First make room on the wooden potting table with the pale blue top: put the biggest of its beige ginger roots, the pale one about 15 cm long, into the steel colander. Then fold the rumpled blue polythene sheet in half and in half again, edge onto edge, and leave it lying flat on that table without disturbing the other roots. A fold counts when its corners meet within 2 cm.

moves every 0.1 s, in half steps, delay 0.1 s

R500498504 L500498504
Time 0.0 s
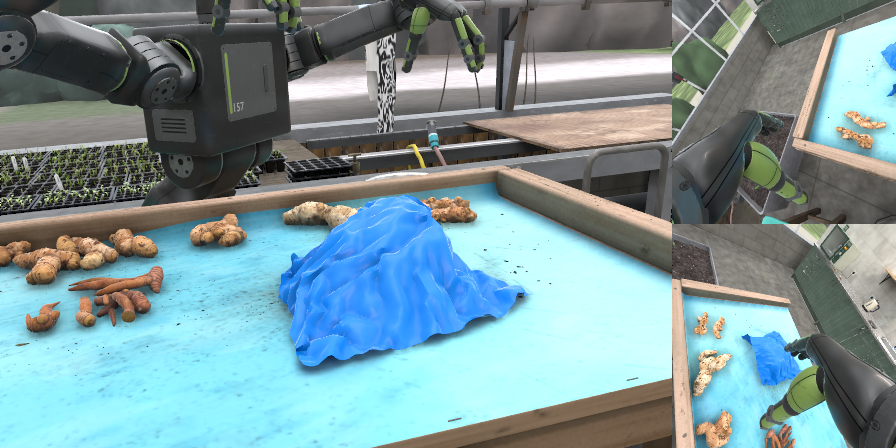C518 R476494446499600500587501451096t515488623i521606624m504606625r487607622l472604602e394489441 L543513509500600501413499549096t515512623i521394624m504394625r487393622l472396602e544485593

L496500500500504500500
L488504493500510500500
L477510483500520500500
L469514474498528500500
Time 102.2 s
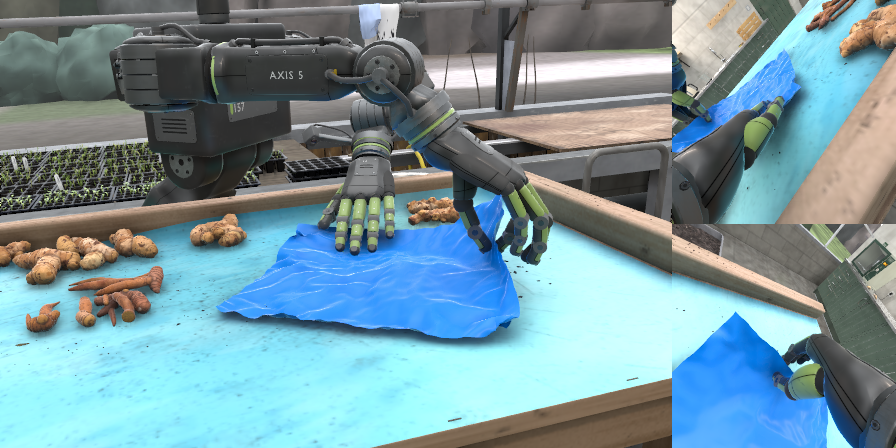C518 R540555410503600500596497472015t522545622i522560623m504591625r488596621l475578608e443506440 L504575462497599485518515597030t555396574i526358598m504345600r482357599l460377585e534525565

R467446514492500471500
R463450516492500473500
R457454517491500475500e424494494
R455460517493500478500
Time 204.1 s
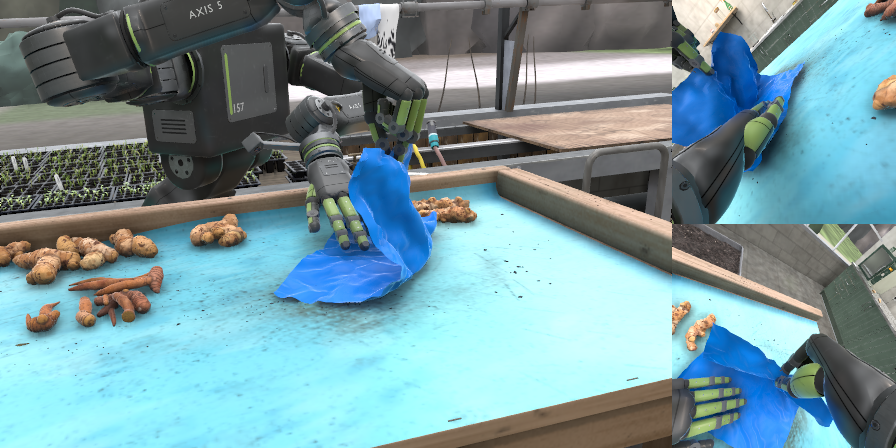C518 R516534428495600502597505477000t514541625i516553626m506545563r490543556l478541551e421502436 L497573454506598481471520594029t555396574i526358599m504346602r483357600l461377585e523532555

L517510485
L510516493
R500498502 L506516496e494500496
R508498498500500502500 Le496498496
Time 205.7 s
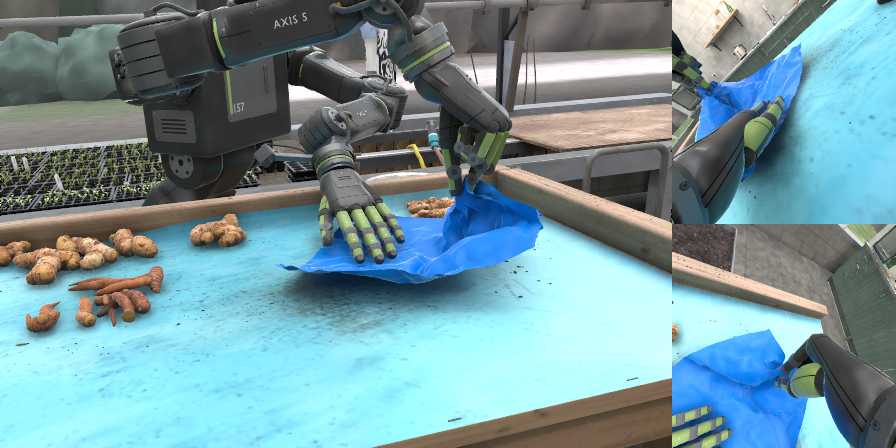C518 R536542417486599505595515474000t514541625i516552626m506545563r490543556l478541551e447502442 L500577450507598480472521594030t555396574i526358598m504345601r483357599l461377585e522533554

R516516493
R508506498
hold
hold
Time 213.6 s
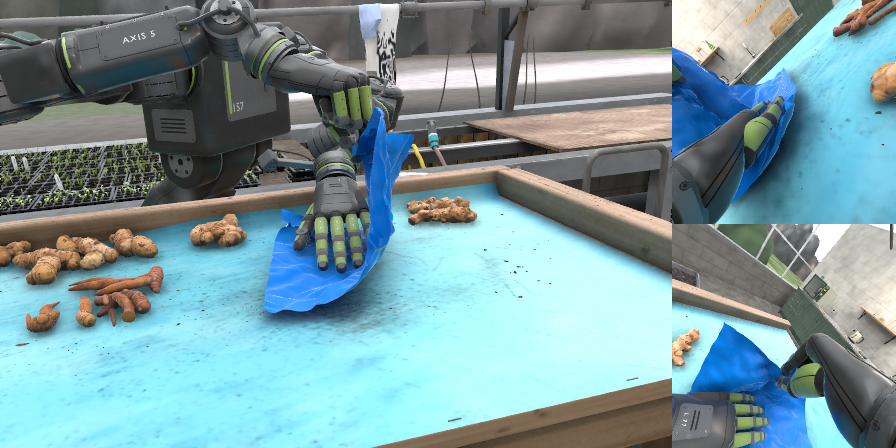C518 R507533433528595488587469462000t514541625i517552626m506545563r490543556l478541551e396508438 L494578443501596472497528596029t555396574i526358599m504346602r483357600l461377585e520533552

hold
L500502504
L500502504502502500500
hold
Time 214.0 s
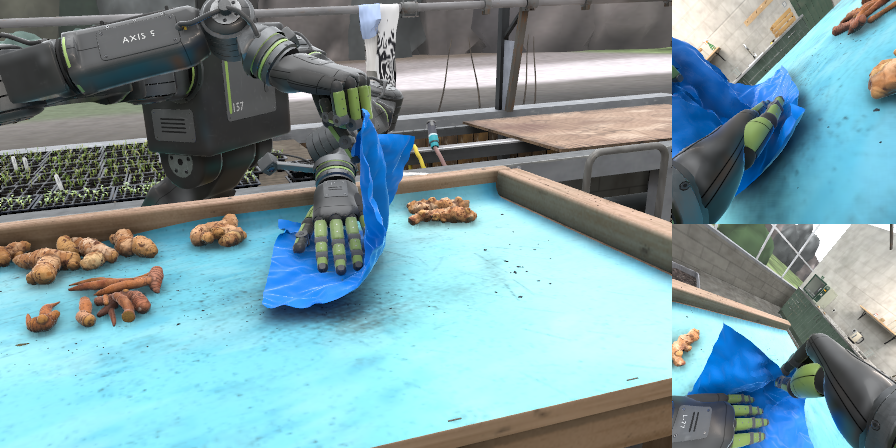C518 R507533433528595488587469462000t514541625i517552626m506545563r490543556l478541551e396508438 L494578443501596472497528596030t555396574i526357598m504346601r482356599l461377585e520534552

hold
hold
hold
hold
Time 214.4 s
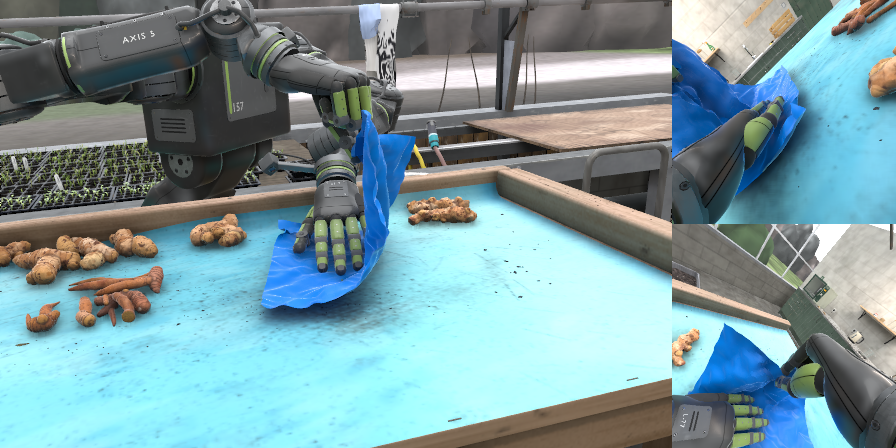C518 R507533433528595488587469462000t514541625i517552626m506545563r490543556l478541551e396508438 L494579443501596472498528596030t555396574i526357598m504346601r482356599l461377585e520534553

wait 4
R510498499502496502500 L502500506502502500500
R524496495502492504500 L503498510504504500500
R538496494502490506500 L505498514504506500500e510486503
R547498491504488508500 L507498516504508500500
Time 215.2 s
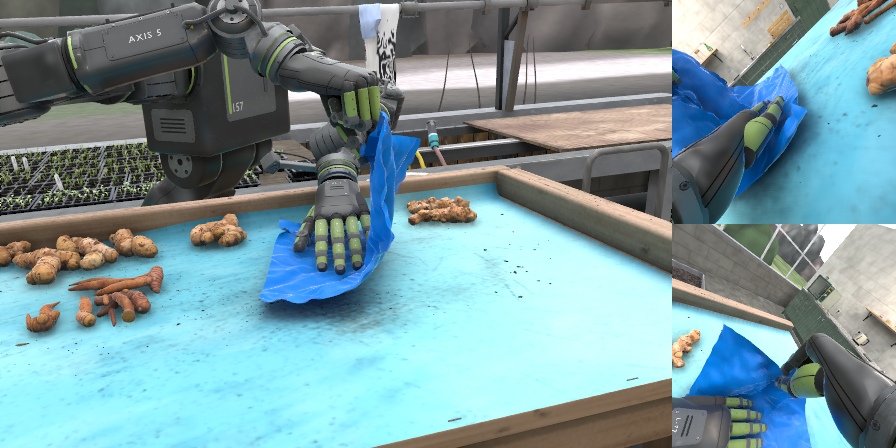C518 R510533432527596490589471465000t514541625i517552626m506545563r490543556l478541551e399508438 L494578444500596472500528596030t555396574i526357598m504346601r483356599l461377585e520533553

R549500487503488510500e557488491 L509496517504508500500
R547502483503490512500 L507496516504508500500
R545504479503494512500 L507496516502506500500
R543508479505496512500 L507496516502506500500
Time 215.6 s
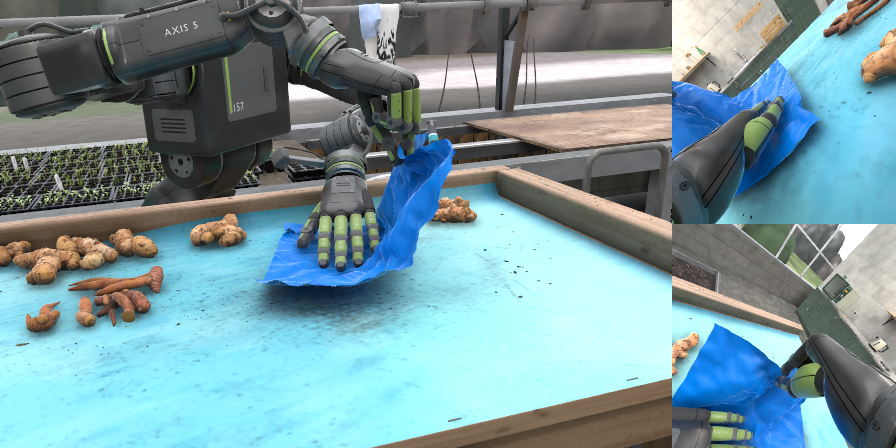C518 R520534428519598495594480472000t514541625i517552626m506545563r490543556l478541551e411505436 L496578447499597474505526596030t555396574i526357598m504346601r483356599l461377585e524531555

R541512478505496512500 L505496516504508500500
R539516476503498514500 L505496516504508498500
R538518474503500514500 L507498516502508498500
R536522474503500512500 L507498516502508500500
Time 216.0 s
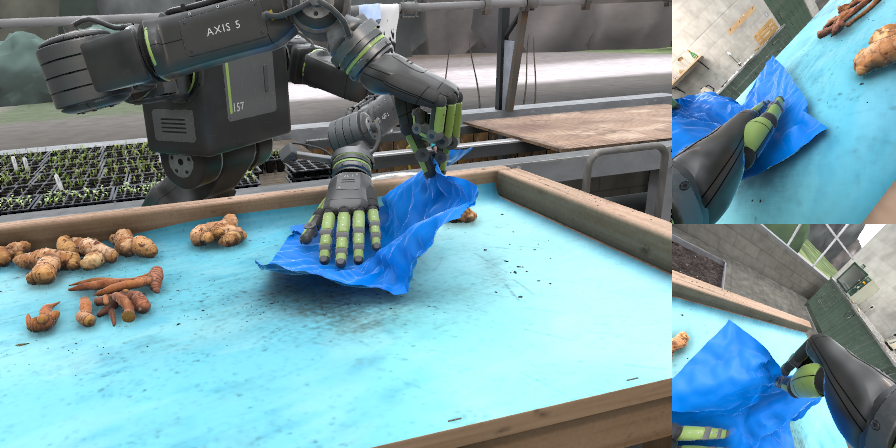C518 R529537423509600498596491474000t513541625i517552626m506545563r490543556l478541551e425505436 L498578450498597476511524596030t555396574i526358598m504346601r483356599l461377585e526530557

R533526476501500510500 L507496516504508500500
R529530478501500510500 L505496514504508500500
R527532480502500508500 L505496514502508500500
R525534481502500506500 L507496516502508500500
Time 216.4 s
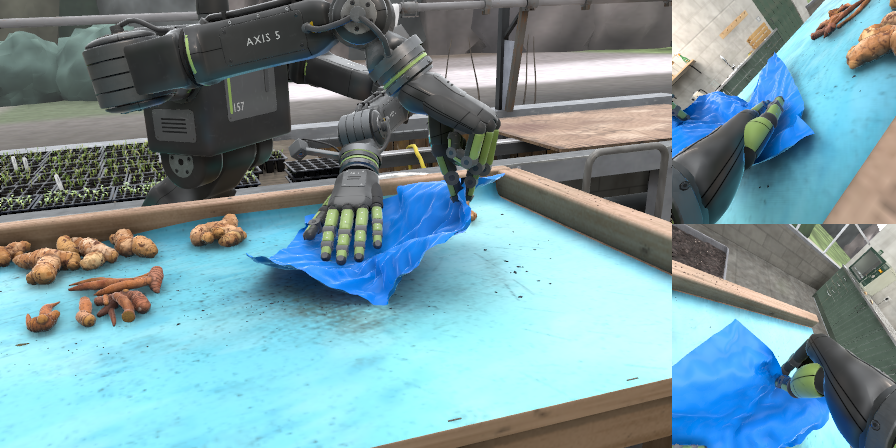C518 R536543418500600501597500474000t513541625i517552626m506545563r490543556l478541551e437506438 L499577453496597477516523596030t555396574i526358598m504346601r483356599l461377585e529529559

R521528483502500506500 L507496516502508500500
R515520489 L505496514502508498500
R506508496 L505496514502508498500
L503498512504506500500
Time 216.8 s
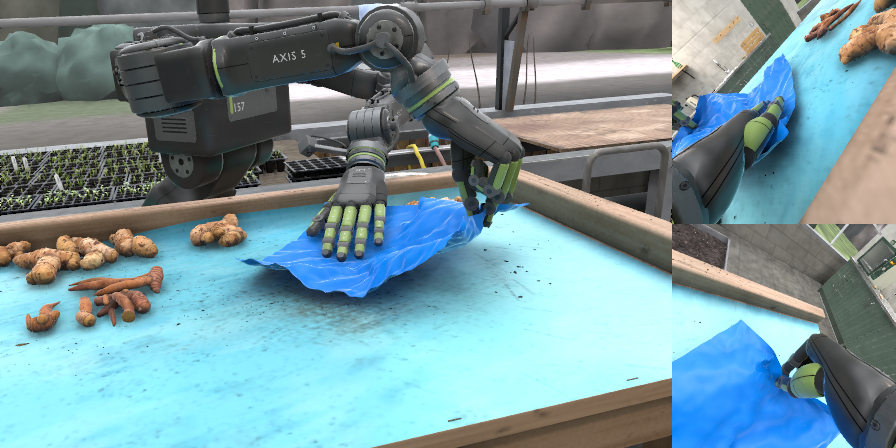C518 R540550414497600502597504474000t513541625i517552626m506545563r490543556l478541551e445508441 L501577455495598479522522595030t555396574i526358598m504346601r483357599l461377585e530528561

L502498508502504500500
hold
hold
hold
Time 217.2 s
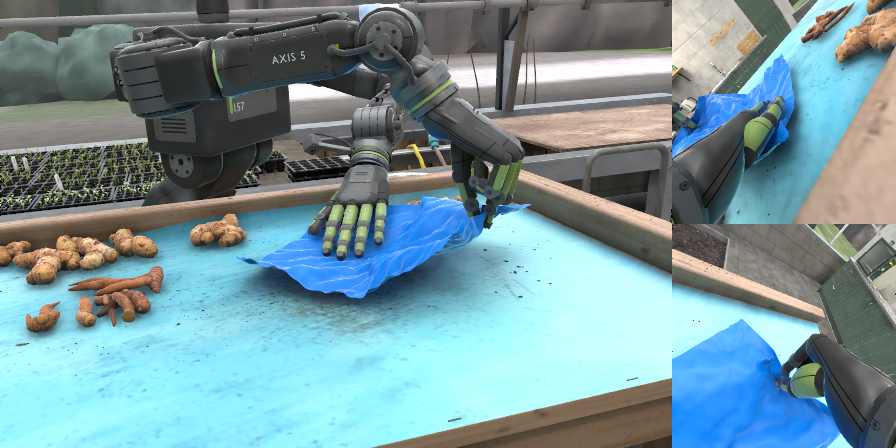C518 R540549414497600502596503474000t513541625i517552626m506545563r490543556l478541551e445508441 L501577456495598479525521595030t555396574i526358598m504346601r482356599l461377585e531528562

hold
hold
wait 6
R500496502t503518493i503483493m500500501
R502494502t502504497i501496498m500499504r500499502l500500501
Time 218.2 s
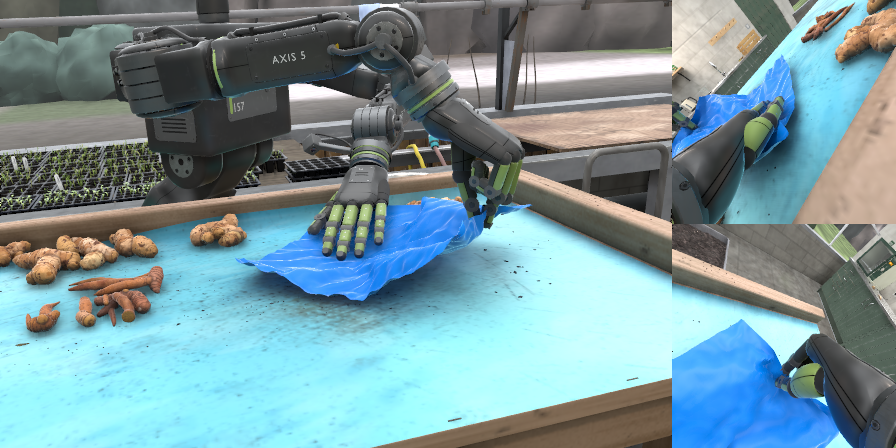C518 R540549414497600502596503474000t513541625i517552626m506545563r490543556l478541551e445508441 L501577456495598479524521595030t555396574i526358598m504345601r482356599l461377585e531528562

Rt502484500i499516501m500500507r500498507l501498506
R502492502t501475500i498525500m500499509r500498506l501498507
R500486500t500476500i498524499m500498505
R500478502t500487500i499512499m500499504r500500502l500500503e510484503
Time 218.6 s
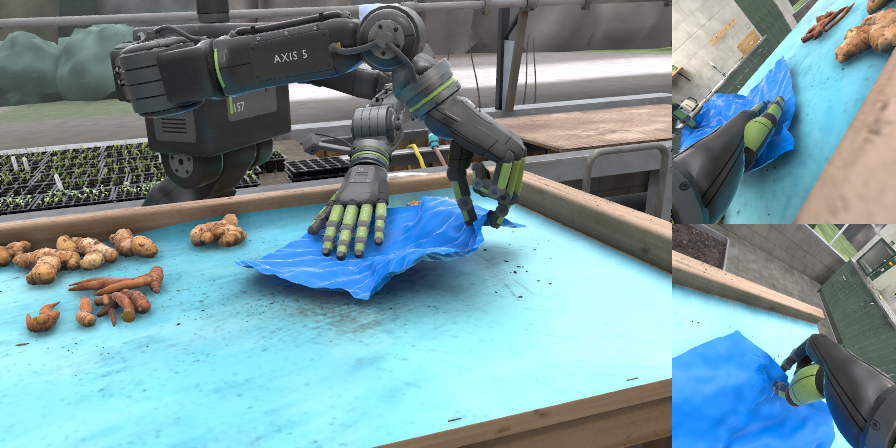C518 R541549414497600502596503474012t515528625i516566627m506544570r490541562l479540556e446508441 L501577456495598479524521595030t555396574i526358598m504345601r483356599l461377585e531528562

R498470502t500496499r500500502
R498464502r500500502
R496462500r500500502
R494462498500500502500
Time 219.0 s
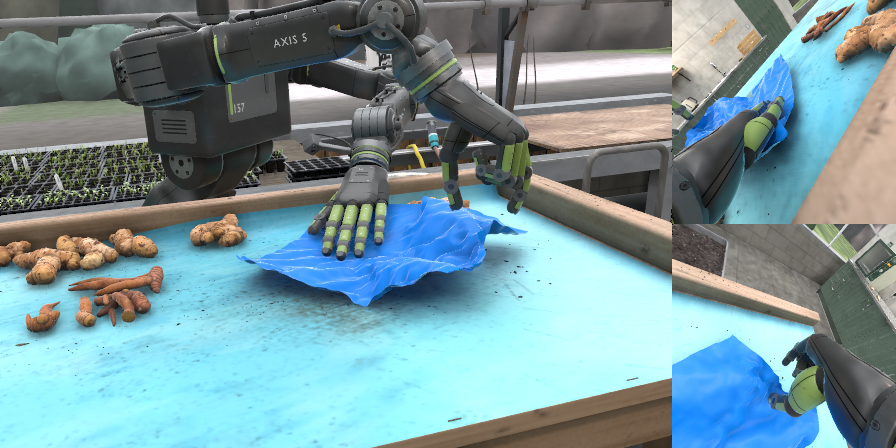C518 R541543413497600502596503474030t515516624i515578626m506543574r490541564l479539559e447504441 L501577457495598479524521595030t555396574i526358598m504346601r483356599l461377585e531528562

R483464489r500499501
R473466478
R464468470500500502500
R462470468
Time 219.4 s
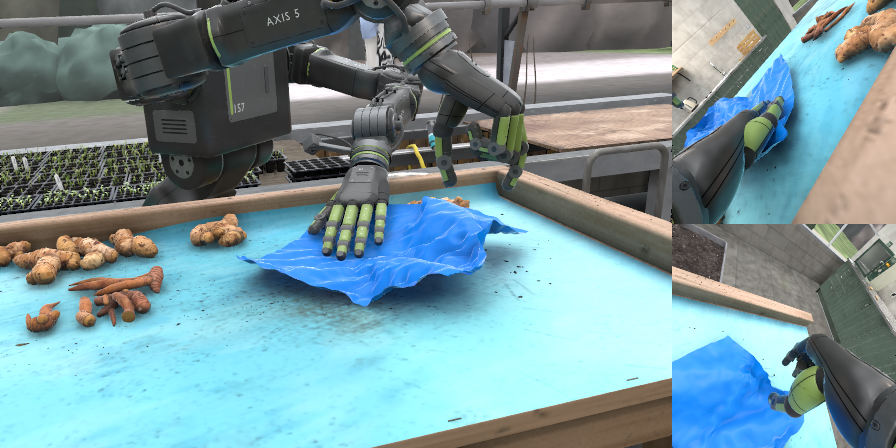C518 R538536410496600501596504474030t515516624i515578626m506543574r490540566l479540559e446501441 L501577457495598479525521595030t555396574i526358598m504345601r483356599l461377585e531528562

R467476474
R477482483500500502500
hold
hold
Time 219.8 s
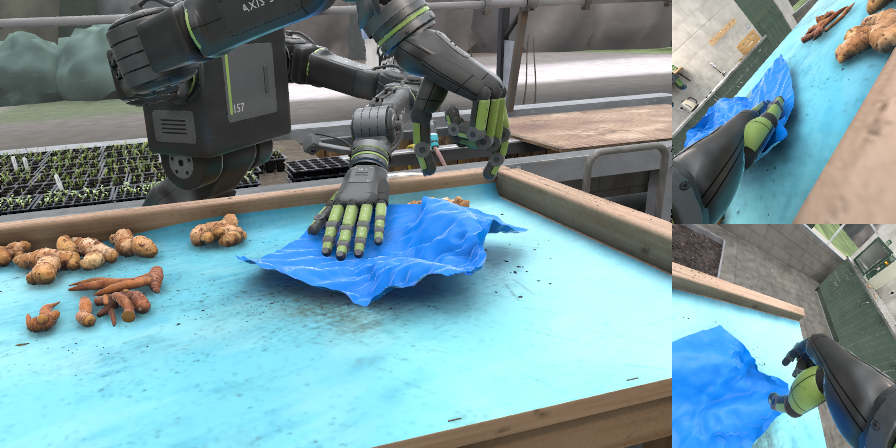C518 R531531404495600502596505474030t515516624i515578626m506543574r490540566l479540559e444500441 L501577456495598479524521595030t555396574i526358598m504346601r483357599l461377585e531528562

R500498504500500500500
hold
hold
R498506500t500494501i500506500
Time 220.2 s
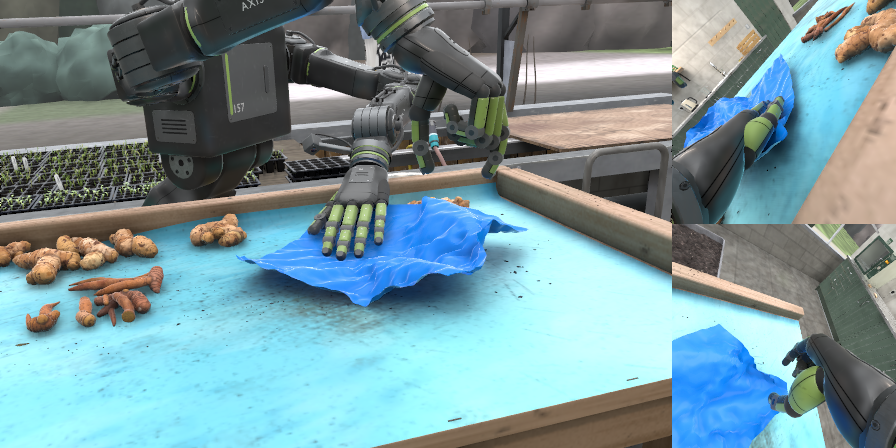C518 R531531403495600502596505474030t515516624i515578626m506543574r490540566l479540559e445499441 L501577456495598479525521595030t555396574i526358598m504346601r483356599l461377585e531528562

R498516496500500502500t500488501i500512500
R501528488502500504500t500489500
R503538482502500506500
R501546480502500506500
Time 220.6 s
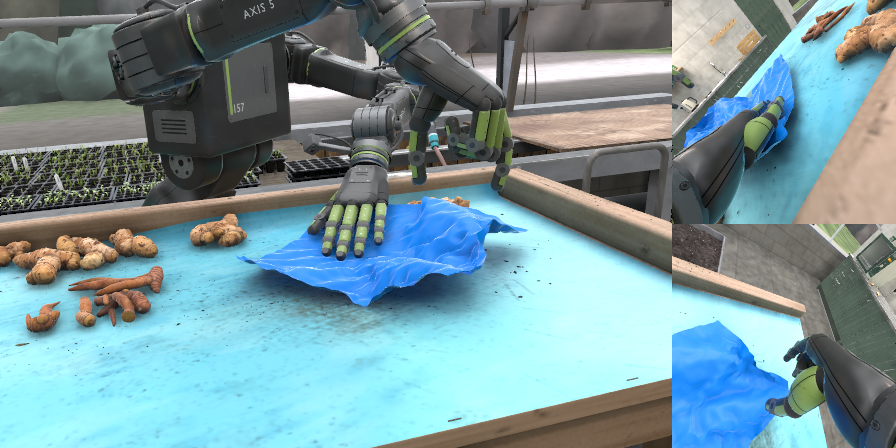C518 R531535402493600503596507474045t515506625i515589626m506543574r490540566l479540559e446501442 L501577456495598479524521595030t555396574i526358598m504346601r483357599l461377585e531528562

R499546484
R498542492500500502500
R496538498
R496536504500500502500
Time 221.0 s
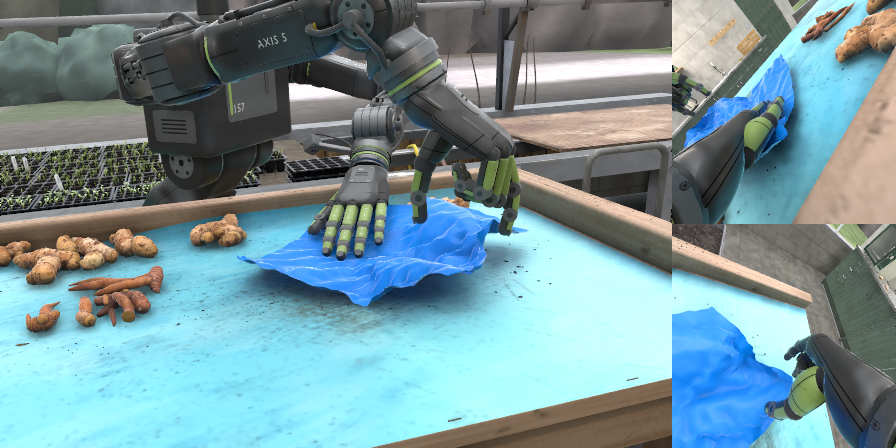C518 R532545398490599504596510474048t515504624i515590626m506543574r490540566l479540559e452505443 L501577456495598479525521595030t555396574i526358598m504346601r483357599l461377585e531528562

R496536504
R496532504e496510500
R494526506
R496518506
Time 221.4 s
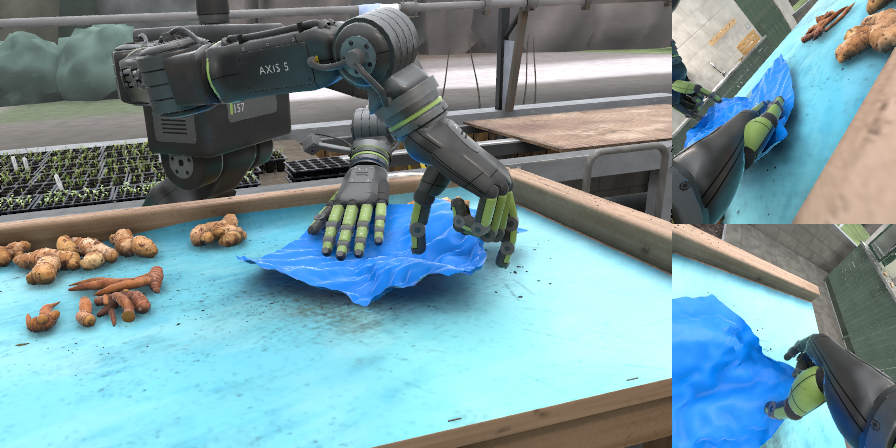C518 R531553398489599504596512474048t515503624i515590626m506543574r490540566l479540559e451508443 L501577456495598479524521595030t555396574i526358598m504346601r483357599l461377585e531528562

R496516506
R496508504
hold
hold
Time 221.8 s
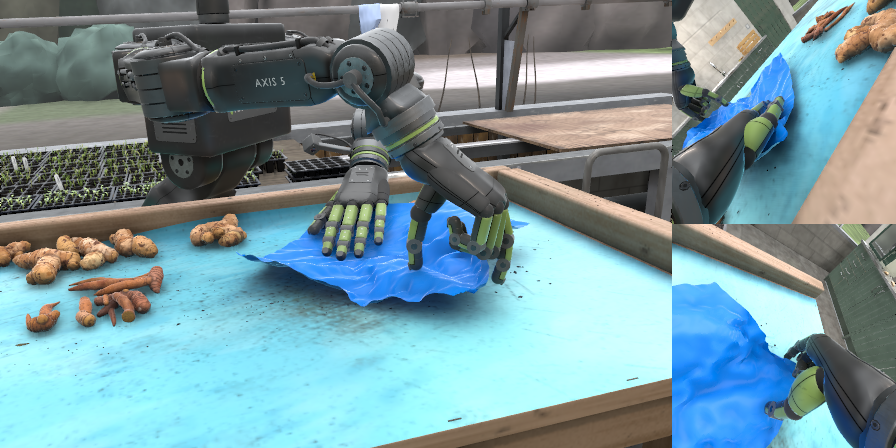C518 R531557398489599504596511474048t515503624i515590626m506543574r490540566l479540559e449510442 L501577456495598479525521595030t555396574i526358598m504346601r483357599l461377585e531528562

hold
hold
hold
R498496506
hold
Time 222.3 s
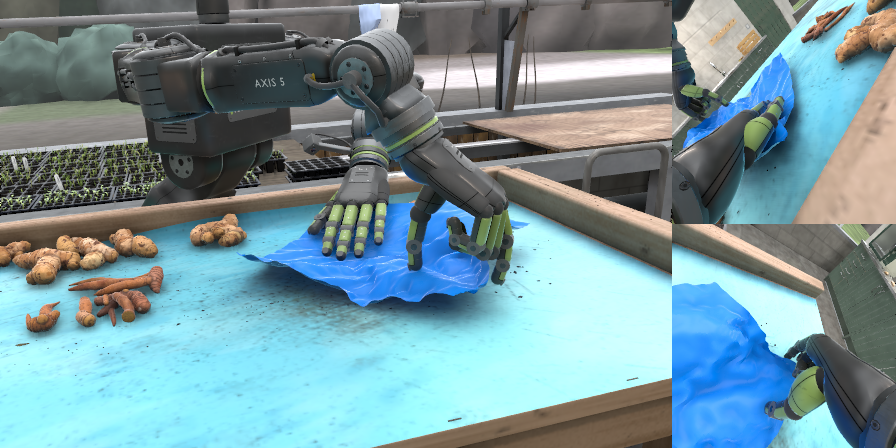C518 R530557398489599504596511474048t515503624i515590626m506543574r490540566l479540559e449510442 L501577456495598479525521595030t555396574i526358598m504346601r483357599l461377585e531528562

hold
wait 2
R498496504t500488500i500512499
R496496504500500502500t500485499i500515498
R494496506
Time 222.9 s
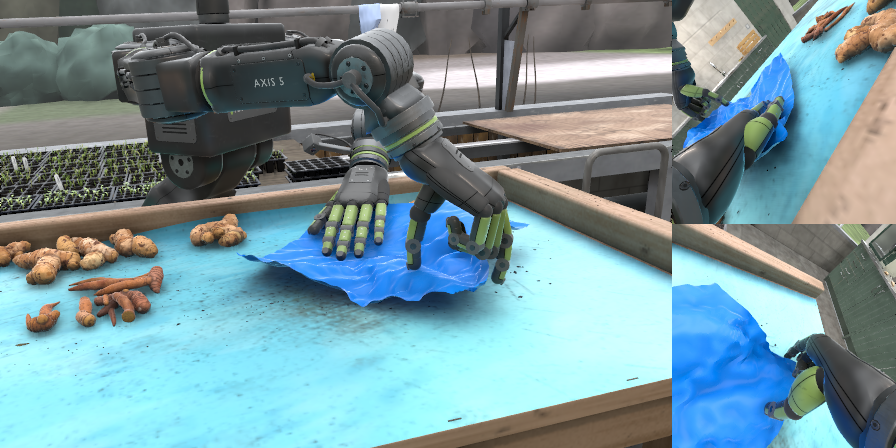C518 R530557398489599504596511474054t515500625i515594626m506543574r490540566l479540559e448510442 L501577456495598479525521595030t555396574i526358598m504346601r483357599l461377585e531528562

R494496506
R492496504
R494498506
R494498506500500502500
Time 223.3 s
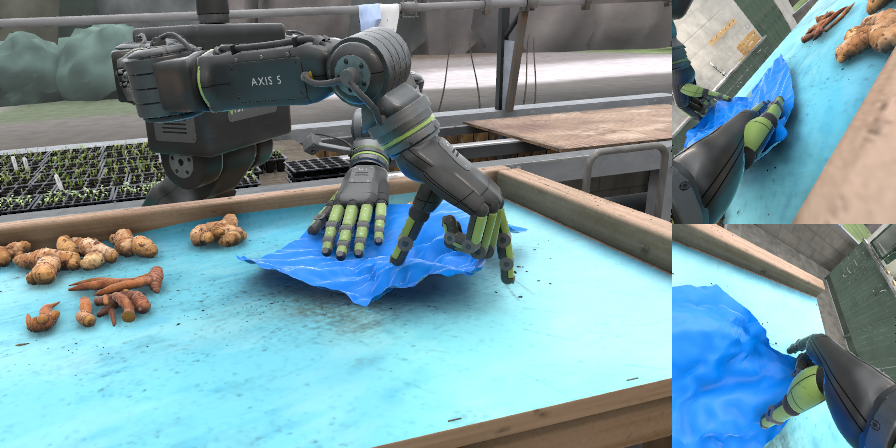C518 R529557398488599504596512474070t515489623i515605624m506543574r490540566l479540559e447509441 L501577456495598479525521595030t555396574i526358598m504346601r483357599l461377585e531528562

R494496506
R494496506
R494496504
R494496504500500502500
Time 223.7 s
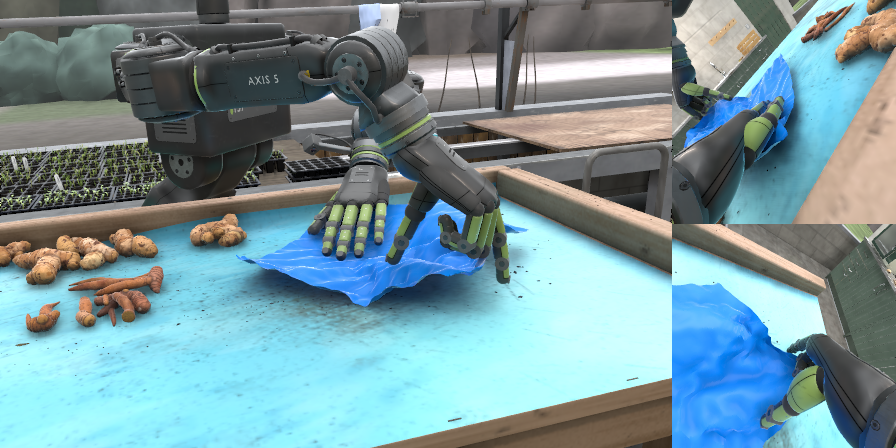C518 R528557399487599504596513474070t515489623i515605624m506543574r490540566l479540559e446509441 L501577456495598479525521595030t555396574i526358598m504346601r483357599l461377585e531528562

R494496506
hold
hold
hold
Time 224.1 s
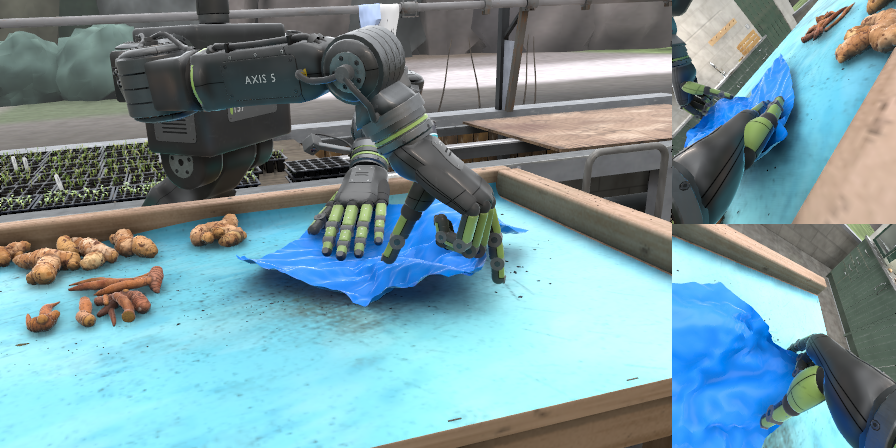C518 R527557399487599504596514474070t515489623i515605624m506543574r490540566l479540559e445509440 L501577456495598479525521595030t555396574i526358598m504346601r483357599l461377585e531528562

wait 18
R500494504t500508501i500489502
R500492506
R500492506t500507501
R498492504500500498500t500505500i500495500
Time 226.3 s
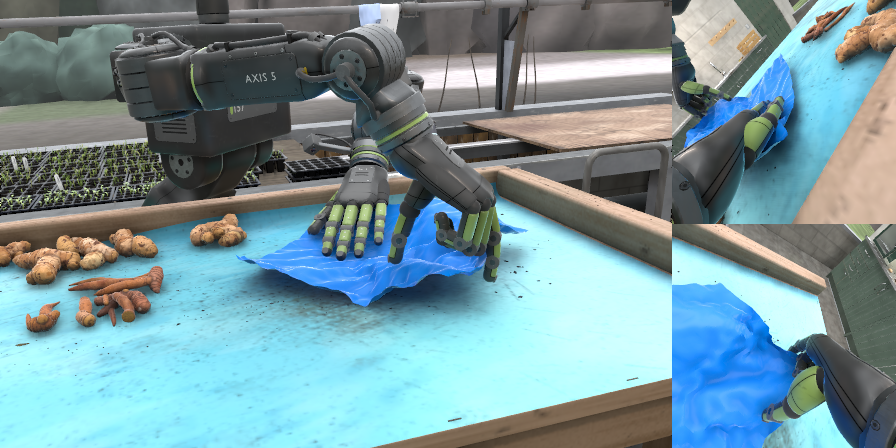C518 R527556399487599504596514474058t515496624i515595626m506543574r490540566l479540559e445509441 L501577456495598479525521595030t555396574i526358598m504346601r483357599l461377585e531528562

R498490504t500504500i500496500
R498490506t500504500i500496500
R500488506t500504500i500496500
R500488506t500504500i500496500
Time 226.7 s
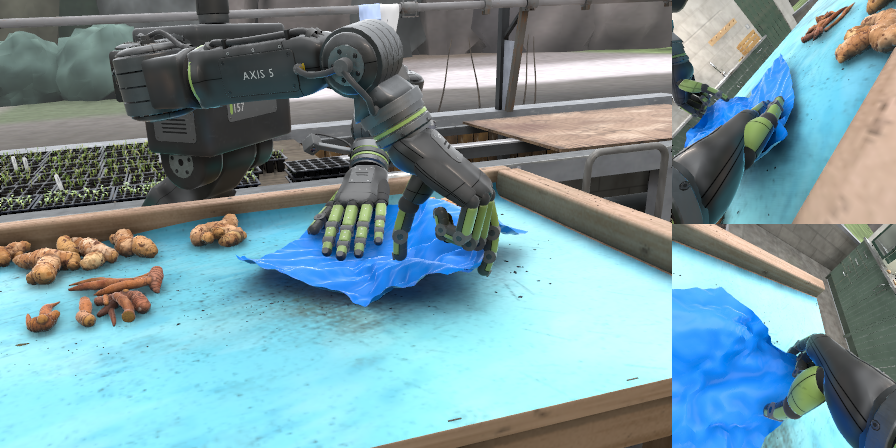C518 R527555399487599504596513474050t515501625i515590626m506543574r490540566l479540559e444509440 L501577456495598479525521595030t555396574i526358598m504346601r483357599l461377585e531528562

R500486506t500504500i500496500
R498486504t500504500i500496500
R498486504498500498500t500504500i500496500
R498486504t500504500i500496500
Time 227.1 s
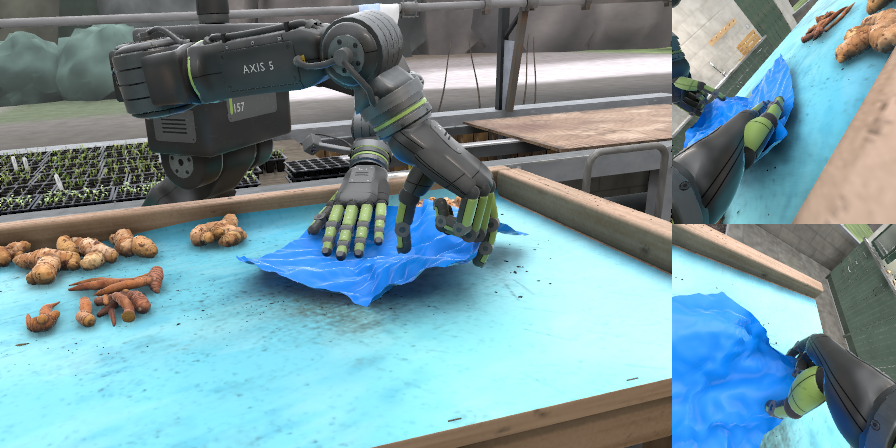C518 R527553400487599504596513474043t515506625i515584626m506543574r490540566l479540559e444508440 L501577456495598479525521595030t555396574i526358598m504346601r483357599l461377585e531528562

R500488506t500504500i500495500
R500490506t500504500i500495500
R500490506t500504500i500495500
R500490506500500498500t500504500i500495500
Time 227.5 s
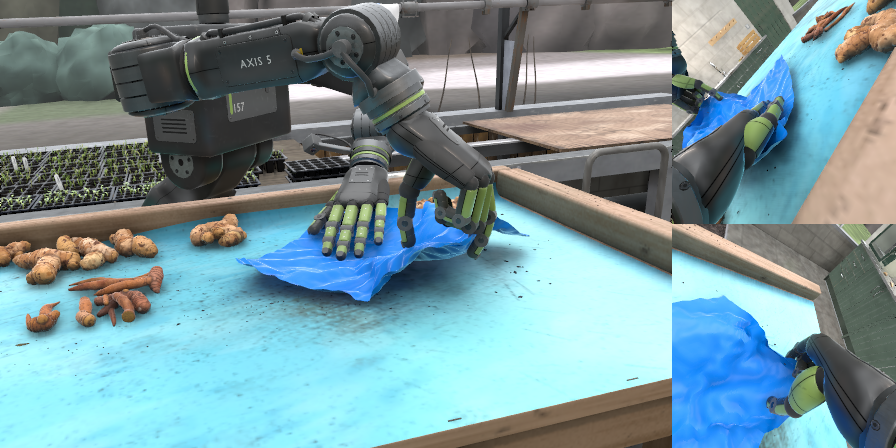C518 R527551400488599503596512474035t515511625i515578626m506543574r490540566l479540559e443507440 L501577456495598479524521595030t555396574i526358598m504346601r483357599l461377585e531528562

R500490506t500504500i500494500
R498490506t500504500i500494500
R498490506t500504500i500494500
R498492504t500504500i500494500
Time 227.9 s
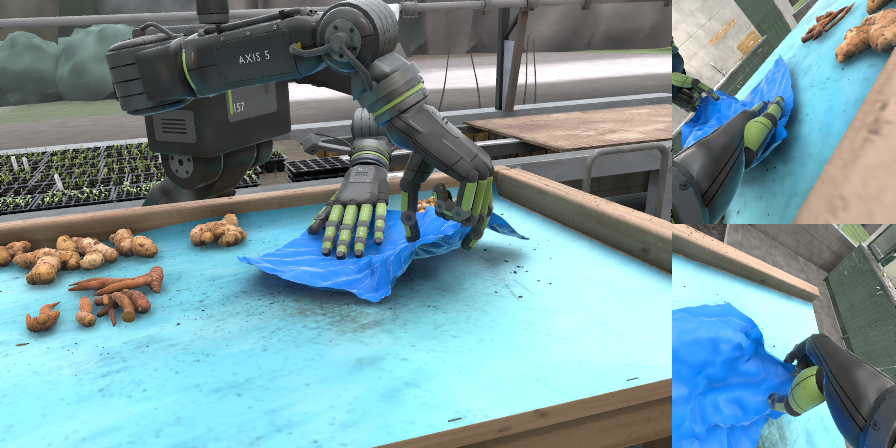C518 R527549401489599504596512474027t515516625i515572626m506543574r490540566l479540559e443507440 L501577456495598479525521595030t555396574i526358598m504346601r483357599l461377585e531528562

R500492504t500505500i500494500
R500492506t500505500i500493500
R500492506498500498500t500505500i501493500
R498492506t500505500i501493500
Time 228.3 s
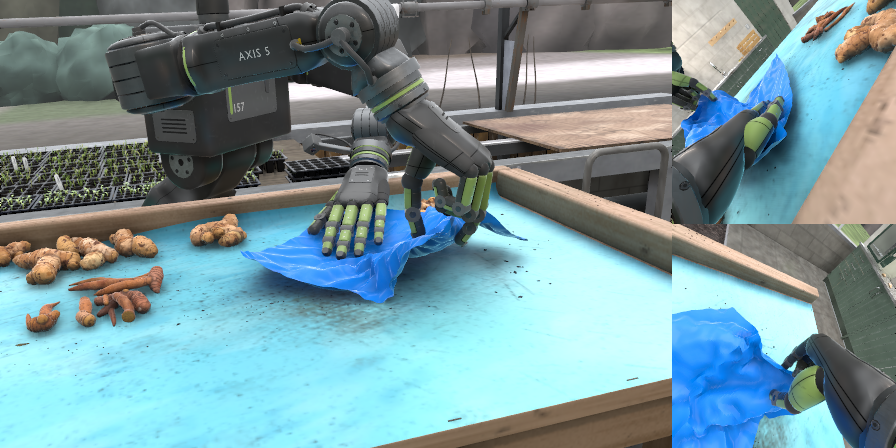C518 R527548401489599504596511474018t515521625i515565626m506543574r490540566l479540559e443506440 L501577456495598479525521595030t555396574i526358598m504346601r483357599l461377585e531528562

R498492504t500505500i501493500
R500492504t500505500i501493500
R500492506t500506500i501493500
Rt500506500i501493499
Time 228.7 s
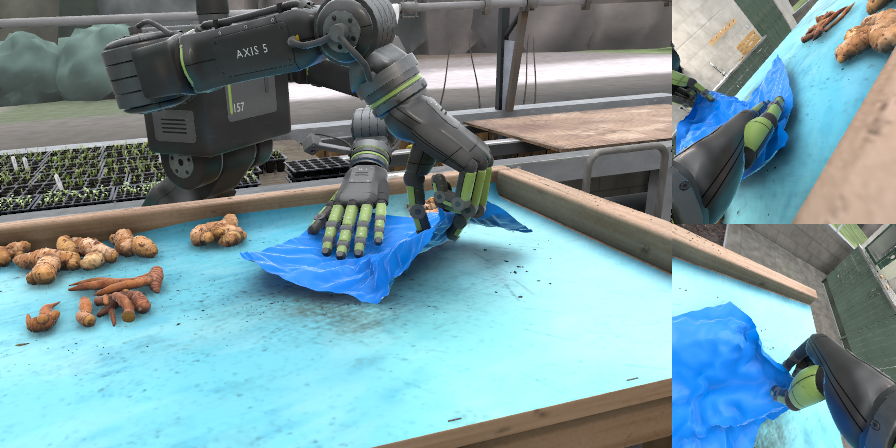C518 R527547401490599503596511474007t515527625i516556626m506543574r490540566l479540559e442506440 L501577456495598479525521595030t555396574i526358598m504346601r483357599l461377585e531528562

R498494504500500498500t500506500i501493498
R498494504t499506500i500494498
R498494506t499506500
R500494506t500506500
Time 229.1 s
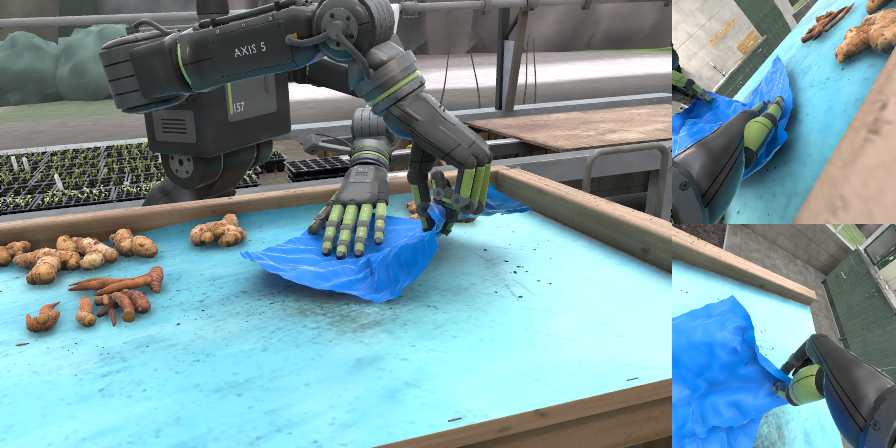C518 R527547402491600503596510474000t515534625i517549625m506543574r490540566l479540559e441506439 L501577456495598479525521595030t555396574i526358598m504346601r483357599l461377585e531528562

R500494506t500507499
R500494506t500508499
Rt500508499i500501500
R500496504498500498500t501510497i501494498
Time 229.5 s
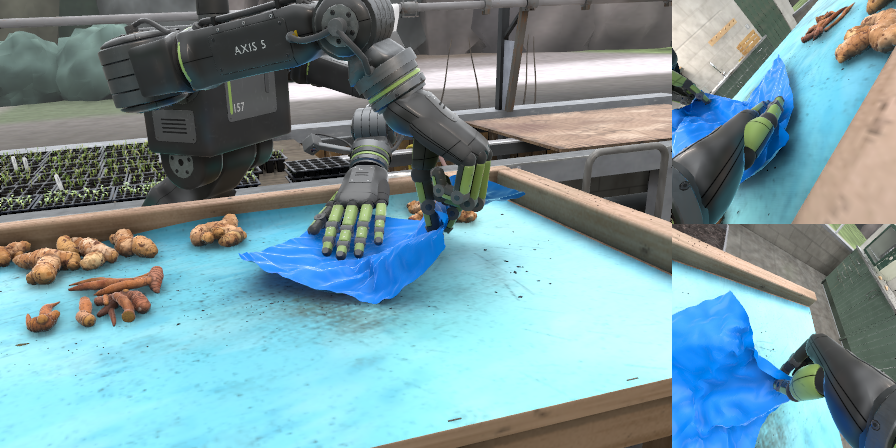C518 R527546402491600503596510474000t515537626i517551625m506543574r490540566l479540559e441506439 L501577456495598479525521595030t555396574i526358598m504346601r483357599l461377585e531528562

R500496504t502516494i503486495m500500497r500500497l500500498
Rt502520492i503481492
Rm500500497r500500497l501500497
Ri501482492m500500497r500500497
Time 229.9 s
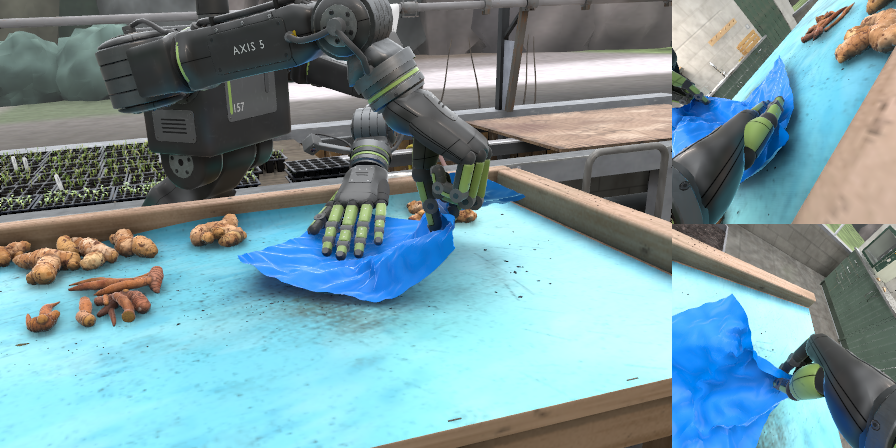C518 R528546402492600503596509474000t516539625i520550625m506543571r490540563l478540557e440506439 L501577456495598479525521595030t555396574i526358598m504346601r483357599l461377585e531528562

Rm500500497l501501498
Rm500500497r500500497l500501498
Rm500500497l500500498
Rm500500497r500501497l500500498
